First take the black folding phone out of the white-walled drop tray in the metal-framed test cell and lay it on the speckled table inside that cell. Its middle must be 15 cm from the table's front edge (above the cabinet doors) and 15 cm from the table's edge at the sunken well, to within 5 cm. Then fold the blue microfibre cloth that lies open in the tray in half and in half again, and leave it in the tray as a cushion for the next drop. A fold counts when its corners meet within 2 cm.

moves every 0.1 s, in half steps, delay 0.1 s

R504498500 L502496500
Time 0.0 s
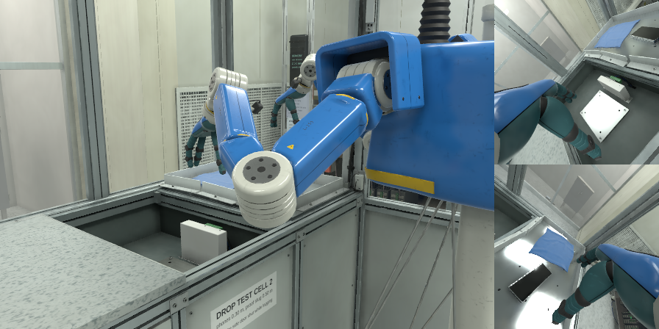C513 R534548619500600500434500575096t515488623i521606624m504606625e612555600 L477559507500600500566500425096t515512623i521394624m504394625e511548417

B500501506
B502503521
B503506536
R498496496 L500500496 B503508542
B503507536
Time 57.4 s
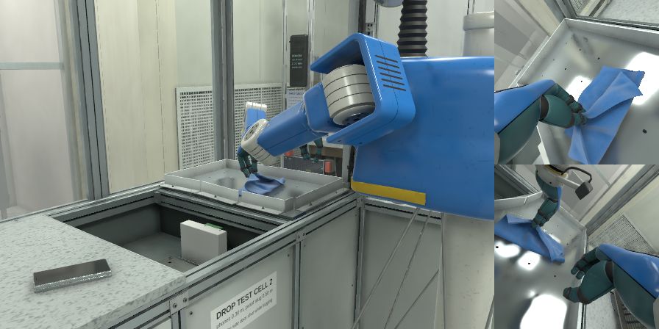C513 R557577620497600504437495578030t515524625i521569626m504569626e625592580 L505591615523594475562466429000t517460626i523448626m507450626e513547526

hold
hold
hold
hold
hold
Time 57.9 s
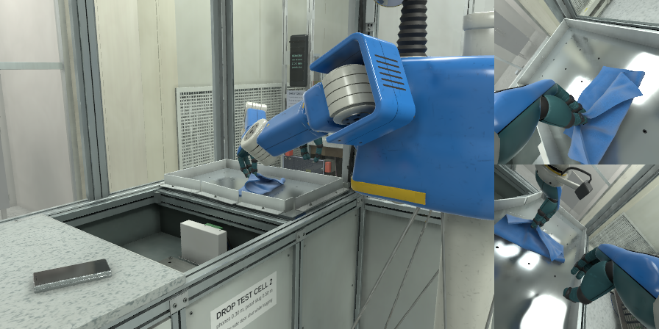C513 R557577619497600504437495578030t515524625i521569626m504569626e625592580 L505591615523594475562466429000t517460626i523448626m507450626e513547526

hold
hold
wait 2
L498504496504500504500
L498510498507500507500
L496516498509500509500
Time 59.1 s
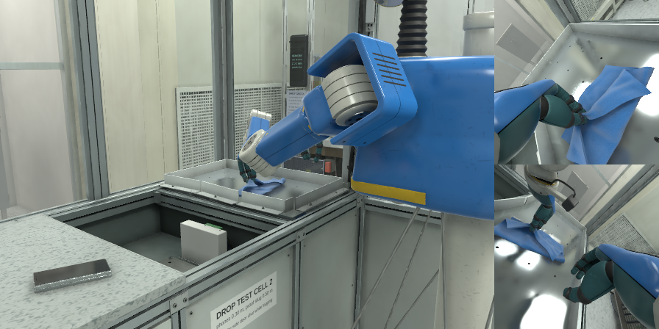C513 R557577619497600504437495578030t515524625i521569626m504569626e625592580 L504596615514598484565479427000t517460626i523448626m507450626e512554521

hold
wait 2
Lt502465483i496523489m498510494
Lt500483492i497509495m497500497
Lt499506498i499491499m498487500
Lt499516499i499485500m498486500
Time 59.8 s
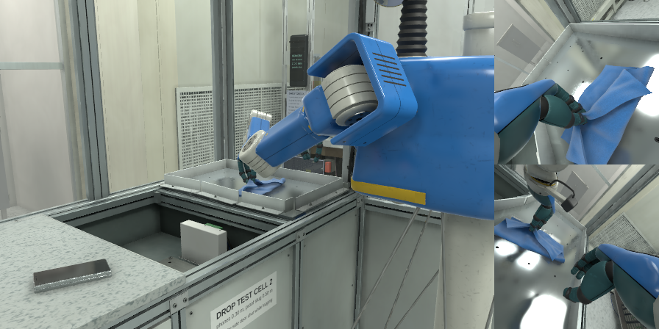C513 R557577619497600504437495578030t515524625i521569626m504569626e625592580 L504596615514598484565479427000t516460625i522447626m506449625e512554521

Lt500518500i500483499m499484500
Lt500513500i500489499
Lt500504500i500497499m500496500
hold
Lt500499500
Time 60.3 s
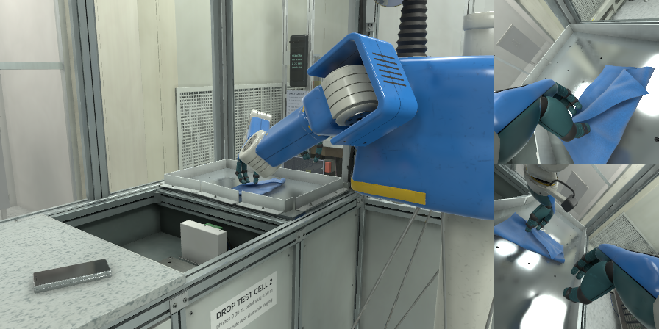C513 R557577619497600504437495578030t515524625i521569626m504569626e625592580 L504596615514598484565479427032t515477624i521429625m504430625e512554521

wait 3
L502492498502502502500
L500478498504510504500
L502462498507518505500
L504448496511526507500
L507448495511532507500
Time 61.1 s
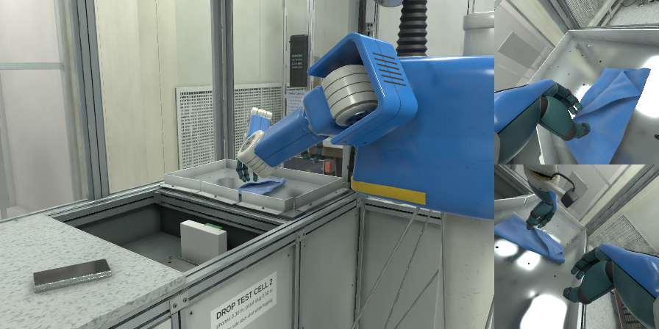C513 R557577620497600504437495578030t515524625i521569626m504569626e625592580 L504591616510599487558484421031t515476624i521430625m504431625e509554519

L509462493511534505500
L511478493508536503500
L509490491506538501500
L511492493504538500500
L511494491504538500500
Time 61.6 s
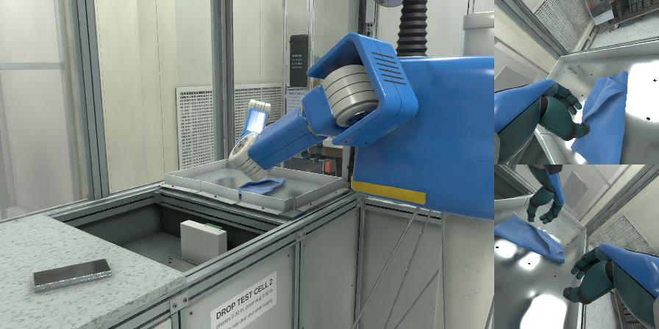C513 R557577619497600504437495578030t515524625i521569626m504569626e625592580 L506585615503600493530492405031t515476624i521430625m504431625e505555514

L513494492504538500500
L513496490504538500500e483494488
L511496491504538500500e476484487
L513496490504538500500e477482489
L513498490504538498500e487490491
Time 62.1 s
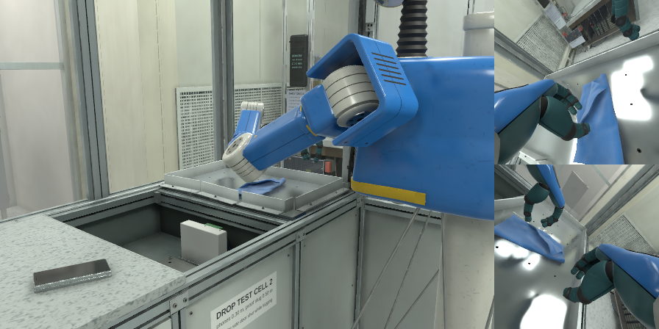C513 R557577619497600504437495578030t515524625i521569626m504569626e625592580 L509584613500600495499495400030t515476624i521430625m504431625e501554511

L515498488504538498500e493496495
L513496490504536500500
L513498490504532500500
L511498493504528500500
L509496493502524500500
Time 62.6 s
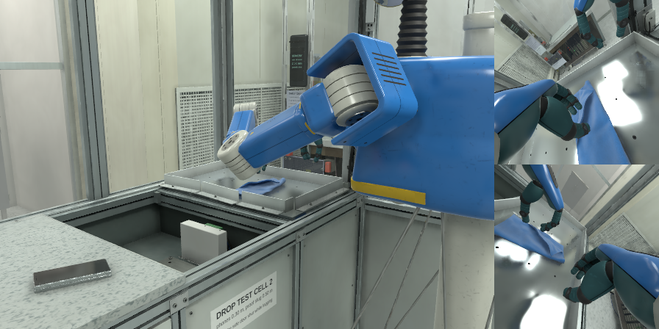C513 R557577619497600504437495578030t515524625i521569626m504569626e625592580 L512584612500600499467499406030t515476624i521430625m504431625e499553510

L507496493502518500500
L506496495502512500500
L502498496500508500500
hold
hold
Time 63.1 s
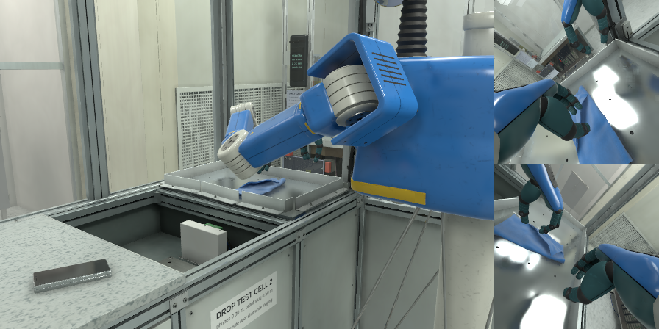C513 R557577619497600504437495578030t515524625i521569626m504569626e625592580 L514584611500600500452500412030t515476624i521430625m504431625e499552510

L517514506500496500500t500498500i500502500m500502500
L532532516500492500500t500495499i500501500
L539542522500490500500t500498500i500502500
L533544526502490500500t500494499i500503500m500502500
L516544530502490500500t500501501i500501501m500500501
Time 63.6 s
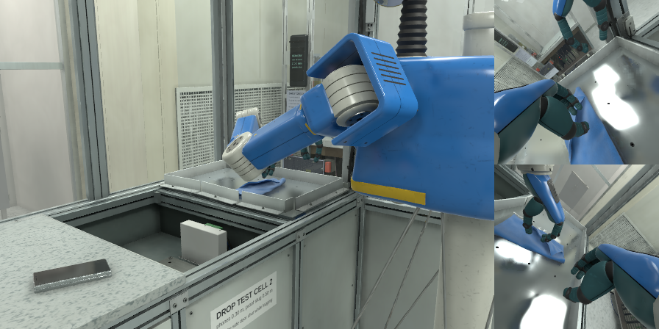C513 R557577619497600504437495578030t515524625i521569626m504569626e625592580 L519590614500600500456500410026t515473624i521432625m504433625e503554512

L496540535504490500500t500496500i500502500m500502500
L483522544508484497500t500503501i500499500m500499500
L478504553510476497500
L478490557514470496500m500499500
L482484554516468498500
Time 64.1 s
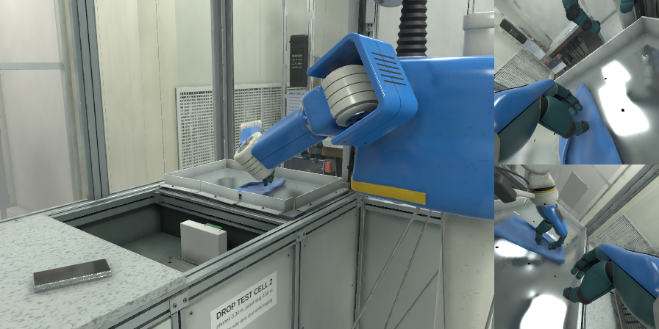C513 R557577619497600504437495578030t515524625i521569626m504569626e625592580 L518598627502600505472505404025t515473625i521433625m504433625e511554520

L480486553518468498500
L476484551520470498500e511482523
L478474537514476500500e498474516
L480462516508486501500
L489454489500500500500
